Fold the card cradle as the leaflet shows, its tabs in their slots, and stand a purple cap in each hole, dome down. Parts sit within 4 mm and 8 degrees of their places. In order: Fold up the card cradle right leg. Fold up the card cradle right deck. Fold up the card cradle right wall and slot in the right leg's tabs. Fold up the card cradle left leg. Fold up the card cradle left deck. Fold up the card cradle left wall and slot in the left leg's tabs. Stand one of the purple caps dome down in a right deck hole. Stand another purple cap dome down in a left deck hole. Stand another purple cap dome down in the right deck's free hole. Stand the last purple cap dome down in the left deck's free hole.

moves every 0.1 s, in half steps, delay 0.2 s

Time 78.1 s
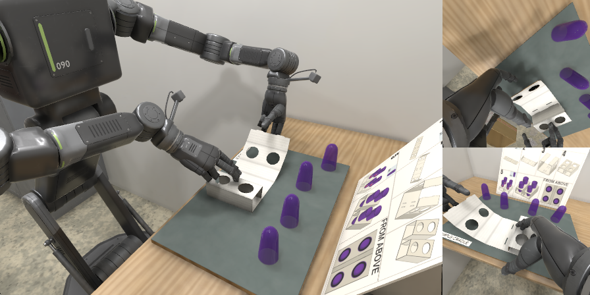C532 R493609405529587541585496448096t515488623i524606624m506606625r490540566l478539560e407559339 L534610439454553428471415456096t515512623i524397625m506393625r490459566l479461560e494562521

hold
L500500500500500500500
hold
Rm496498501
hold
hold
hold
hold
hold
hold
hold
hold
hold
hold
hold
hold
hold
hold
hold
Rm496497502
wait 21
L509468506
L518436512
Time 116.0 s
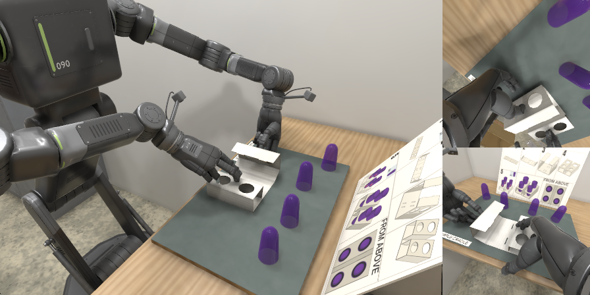C532 R493609405528587541585496448096t515488623i524606624m506607625r490540566l478539560e407559339 L528618427455553428471415456034t515478624i524428625m506430624r490460565l479461559e494567514

L480482470523500487500t499508501m501493502r500500502
L481476472531500481500t499513502i501494500m501493502l500500502e520474459
L480476470535500476500t499508501i500498500m500497501
Rm496494503 L481480469536500475500t500505501i500501500
L482484471536500478500t500499500i499500500
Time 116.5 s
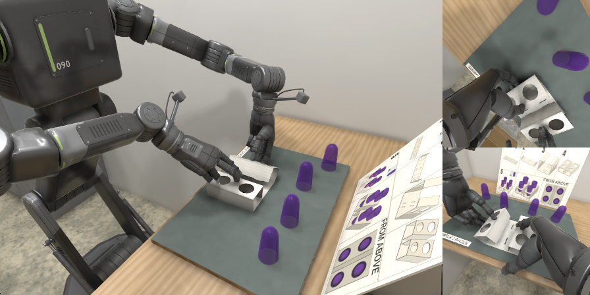C532 R493609405529587540585496448096t515488623i524606624m506607625r490540566l478539560e407559339 L523615421463572441461430440045t515482624i524423625m507422626r490460566l479461559e497564505

Rm496493503 L485488474531500481500t501489499i499504500m499505499r500500499l500500499
L487494477526500485500t501482497i499508499m499509497r500500497l500500497
L489496481518500487500t502481496i499510499m499511497l501500497
L490496485513500491500t501489497m500508498r500500497
Rm495494501 L493496490t500497499m500506499r500500497l501499498
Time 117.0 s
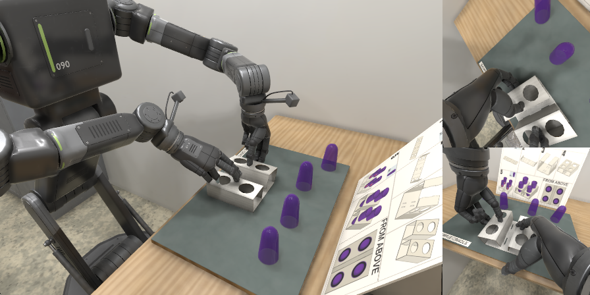C532 R493609405529587541585496448096t515488623i524606624m507606626r490540566l478539560e407559339 L521614416475589461452454425027t516468622i523427625m506427625r490460563l479461557e499560491

L497496495503500498500t499503502i500503500m500504500l501499498
Lt499505502i500502500m500503500r500500497l500500498
L498496501t500505502i500501500m500501500r500499498l500500498
Lt500505501i501500500l500499499
Lt500504501r500499501l500500501
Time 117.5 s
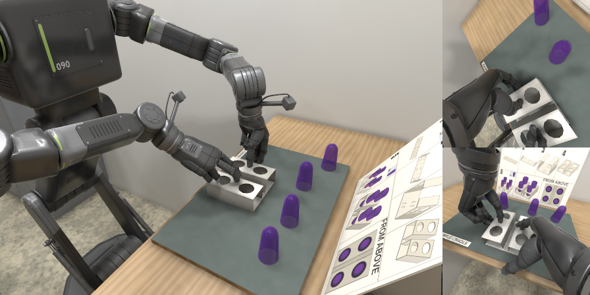C532 R493609405529587541585496448096t515488623i524606624m507606625r490540566l478539560e407559339 L520613416478591464451458424025t515469623i523429625m506429625r490460560l479460554e498560489

Rm495495502 L499498498t500502501i500501500m500502500l500500502
Lr500500503l500501503
hold
Lt500501500r500500502
Lm500501500r500500502l501500501
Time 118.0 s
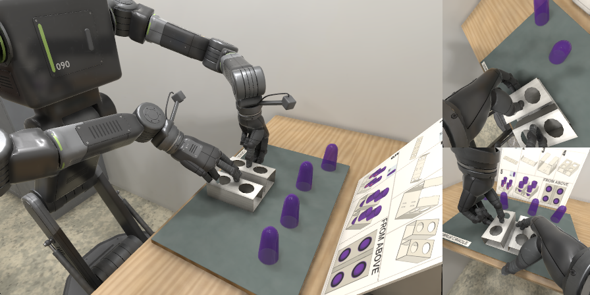C532 R493609405529587541585496448096t515488623i524606624m507607625r490540566l478539560e407559339 L520613416477591464451457424028t515472624i523429625m506429625r490459562l478460556e499560489

hold
Ll500500501
Ll500500501
hold
hold
Lr500500501
hold
Rm494494502
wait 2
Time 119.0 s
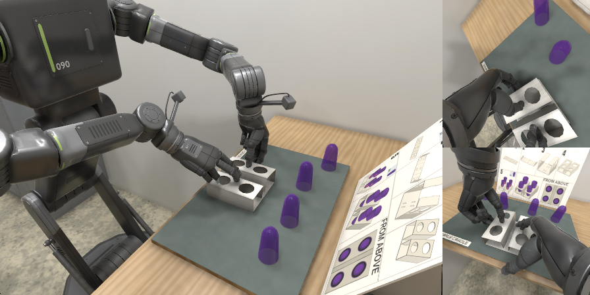C532 R493609405529587541585496448096t515488623i524606624m506606625r490540566l478539560e407559339 L520613416477590464451457424029t515473624i523429625m506429626r491459565l479460559e498560489

hold
Ll500500501
hold
hold
hold
hold
hold
hold
hold
hold
hold
Rm495493501
hold
hold
hold
Rm495494502
hold
Rm495494503
hold
hold
Rm495493502
hold
hold
hold
hold
hold
hold
hold
hold
Rm495494502
hold
hold
hold
hold
hold
hold
hold
hold
Rm495494501
hold
hold
hold
hold
Rm495494502
hold
hold
hold
Rm495493503
hold
hold
hold
hold
hold
hold
hold
Rm495494501
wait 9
Rm495494502
hold
hold
hold
hold
Rm495493503
hold
hold
hold
hold
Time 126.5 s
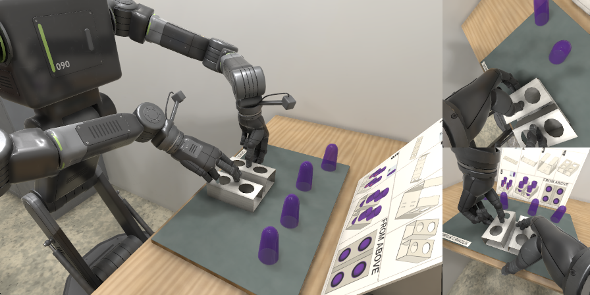C532 R493609405529587541585496448096t515488623i524606624m506606625r490540566l478539560e407559339 L520613416477591464451457424029t515473624i523429625m506429626r491459565l479460559e498560489

Rm495494501
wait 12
L498502497
Rm496494502 L497504495
hold
L498504497
L499502498
L500502500
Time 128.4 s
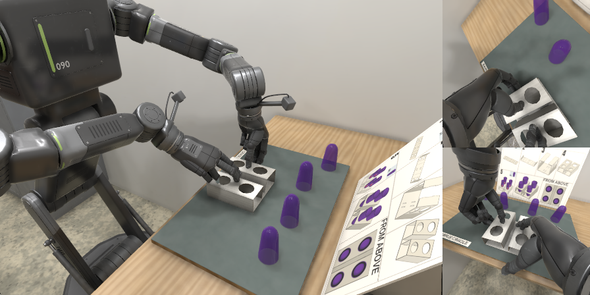C532 R493609405529587541585496448096t515488623i524606624m506607625r490540566l478539560e407559339 L520614415478591464451458424029t515473624i523429625m506429625r491459565l479460559e498560489

Rm495493502
hold
hold
hold
hold
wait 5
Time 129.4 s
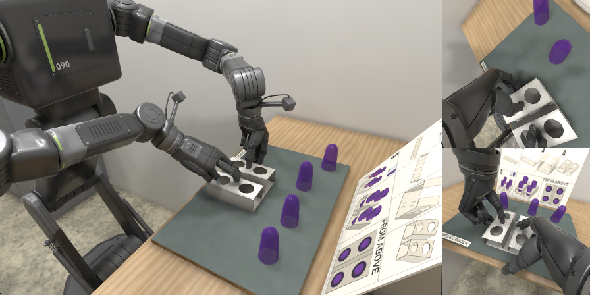C532 R493609405529587541585496448096t515488623i524606624m506606625r490540566l478539560e407559339 L520614416477591464451458424029t515473624i523429625m506429625r491459565l479460559e498560489

hold
hold
hold
hold
hold
hold
hold
hold
hold
hold
hold
hold
Rm494493502
hold
hold
hold
hold
Rm495492502
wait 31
L500500500
hold
L501504502
L500506500
Rm496493503 L500506500
L498504501t500502500
Lt500499500
Lt500502500i500497500m500498500
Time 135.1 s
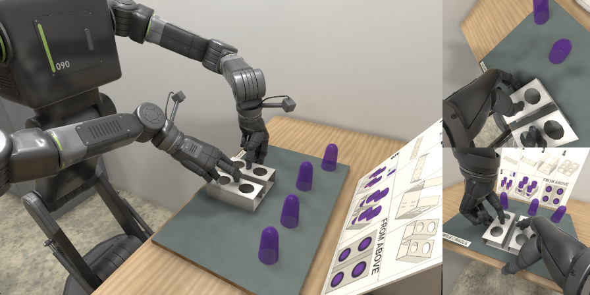C532 R493609405529587541585496448096t515488623i524606624m506606626r490540566l478539560e407559339 L520615416477590464451457424029t515474624i523429625m506430625r491459565l479460559e498561489

Rm495493502 Lt500505500m500497500
hold
Rm495493501 Lt500506500m500498500r500500501
hold
Lt500503500
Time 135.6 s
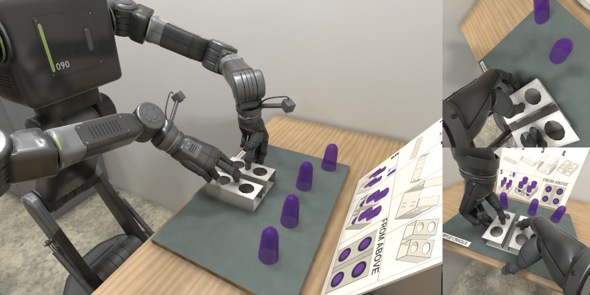C532 R493609405529587541585496448096t515488623i524606624m506606626r490540566l478539560e407559339 L520615416477590464451457424037t515479624i523427625m506427625r491459565l479460559e498561489

Lt500501500
Lt500499500
hold
hold
hold
hold
hold
hold
hold
hold
hold
hold
Rm495494502
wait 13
Rm495493501
hold
hold
hold
hold
hold
Rm494494502
Rm494493503
hold
hold
Rm495493502
hold
hold
hold
hold
hold
hold
hold
hold
hold
hold
hold
hold
Rt500510502i500493501m498493501 L507448514t500505500i500495500m500495500
R493510500t500511502i500487501m500489500 L517398525502502499500i500494500e521448520
R487470492i500487500m500488500 L530370518504508495500t500505500e530410511
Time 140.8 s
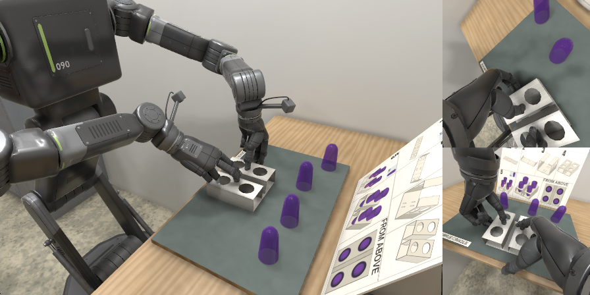C532 R493609405529587541585496448096t515488623i523605624m506606625r490540566l478539560e407559339 L520615416477591464451457424039t515480624i523426625m506426625r491459566l479460559e499560490

R482424481506500508500t500505500i500496500m498487501 L536382502509518492500m500498500e528394491
R489394464517506507500t500504500i500497500m499495500 L550414480515532483500e515412463
R497404453532514512500t500504500m500495500 L564452466520544476500e503440444
R506430449545520515500i500497500m500498500 L573482454522550472500e493466434
R511458453549522518500t500508500i500495500m500495500r500500498l501500498 L576498455521552471500e491476438
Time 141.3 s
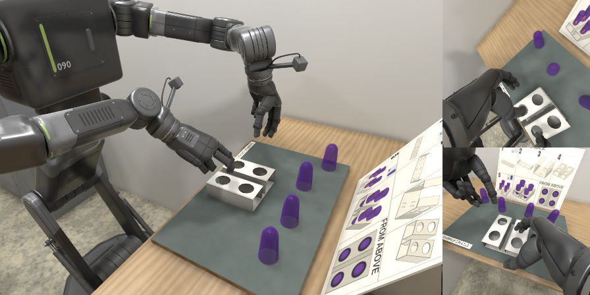C532 R491595400525585547584505446077t515501624i523591625m506594625r490540566l478539560e403548333 L530589417480595474436468430050t515486624i523421625m506421626r491459566l479460559e504539486

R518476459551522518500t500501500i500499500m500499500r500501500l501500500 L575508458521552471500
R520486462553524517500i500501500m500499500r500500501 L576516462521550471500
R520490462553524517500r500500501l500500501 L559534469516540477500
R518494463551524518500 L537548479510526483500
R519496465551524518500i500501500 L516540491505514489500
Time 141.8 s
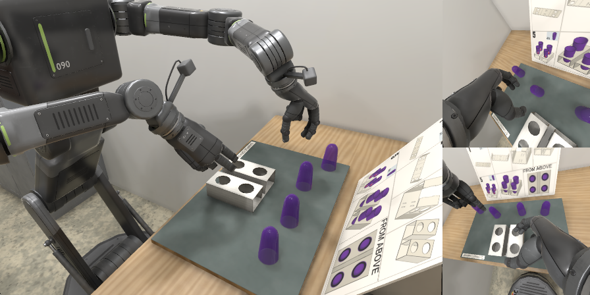C532 R496586389526562574569542441070t515504625i523589625m506590625r490540566l479539560e397547330 L550590406497600498408496461050t515486624i523421625m506420626r491459566l479460559e501536472

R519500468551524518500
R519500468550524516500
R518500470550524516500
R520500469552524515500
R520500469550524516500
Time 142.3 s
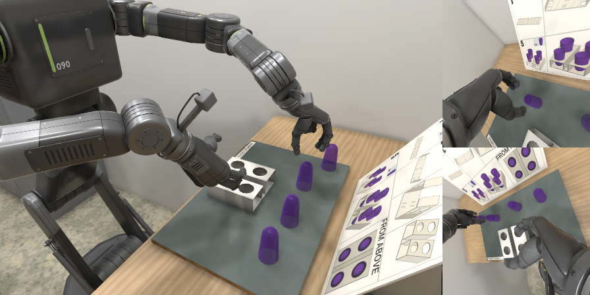C532 R502585379537529588548575455072t515503625i523590625m506590625r490540566l479539560e395553331 L554596404503600502405503470050t515486624i523421625m506421626r491459566l479460559e500539471

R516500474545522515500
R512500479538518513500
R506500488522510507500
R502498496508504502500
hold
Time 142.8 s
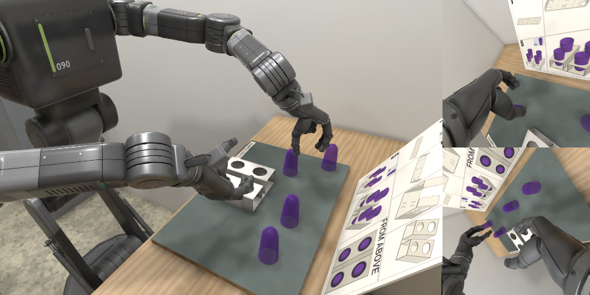C532 R507585371551500586531593481072t515503625i523590625m506590625r490540566l479539560e395559333 L554596404503600502405503470050t515486624i523421625m506420626r491459566l479460559e500539471

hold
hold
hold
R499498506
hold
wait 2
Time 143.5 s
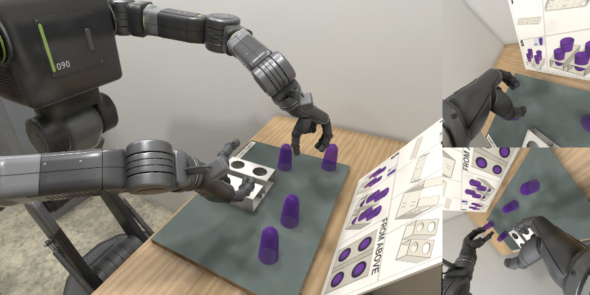C532 R507585371552499586531594483072t515503625i523590625m506590625r490540566l479539560e395559333 L554596404503600502405503470050t515486624i523421625m506421626r491459566l479460559e500539471

L479496551
L462494597
R498496504 L460496618
L464498600
L478502564
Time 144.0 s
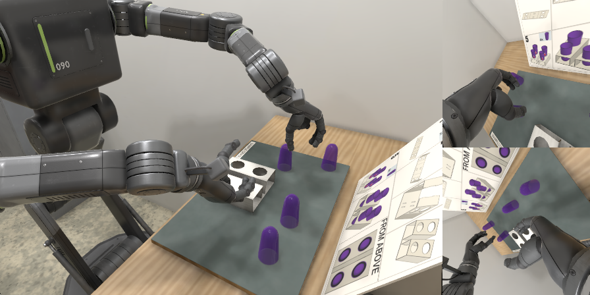C532 R507585371552499586531594483072t515503625i523590625m506590625r490540566l479539560e395559333 L549595415503600502405504470050t515486624i523421625m506421626r491459566l479460559e504539488

L489500527
L497500502
hold
hold
L498530501
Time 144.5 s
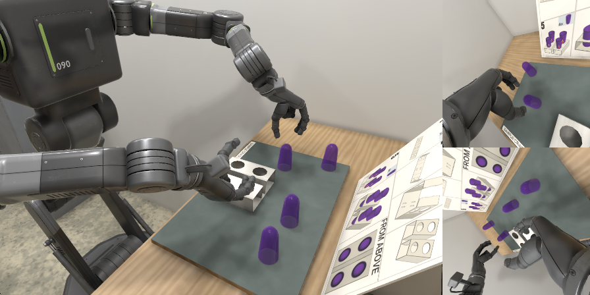C532 R507585371552499586531594482072t515503625i523590625m506590625r490540566l479539560e395559333 L546596426503600501405503470050t515486624i523421625m506420626r491459566l479460559e504540496

L499560498
L498570497
L498552497e496520491
L499528498
L497508499
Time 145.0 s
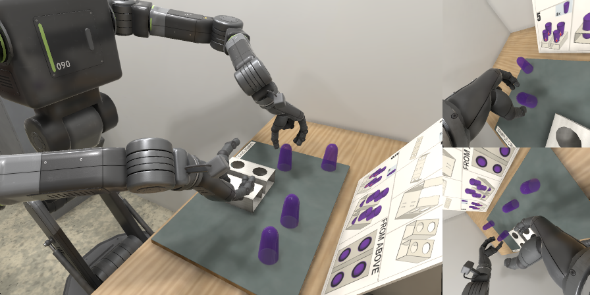C532 R507585371552499586531594482072t515503625i523590625m506590625r490540566l479539560e395559333 L546607425503600502405503470050t515486624i523421625m506420626r491459566l479460559e503545494

hold
hold
hold
Lt500494500i500505500m500506500
Lt500488500i500511500m500512500
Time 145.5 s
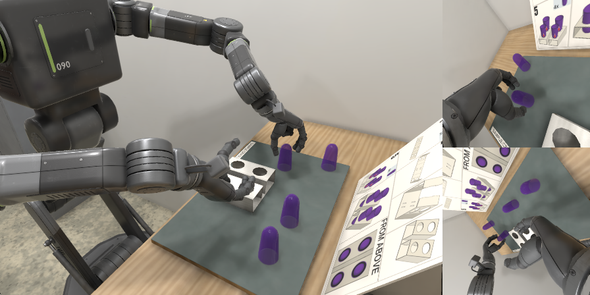C532 R507584371552499586531594482072t515503625i523590625m506590625r490540566l479539560e395559333 L546609425503600502405503470050t515486624i523421625m506421626r491459566l479460559e503546493

Lt500488500i500512500m500512500
Lt500490500i500510500m500506500
Lt500502500i500505500m500501500
Lt500498499i500501500m500503499
Lt501490498i500502499m500506498r499500498l500500499
